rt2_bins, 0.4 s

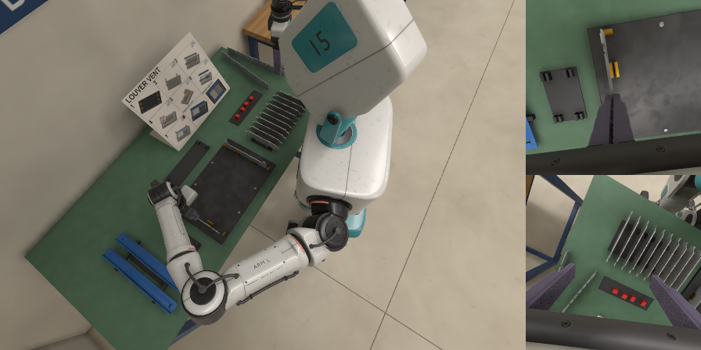R 304 -407 242, 0 0 -100, 0 100 0, 128. L 490 248 77, 0 1 -100, -32 -95 -1, 2. Base. Camera 133 359 929, 16 -36 -92, -97 -25 -7

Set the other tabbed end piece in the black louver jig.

0 128 128 128 128 128 128 0 127 124 117 128 128 128 255 128 128 128
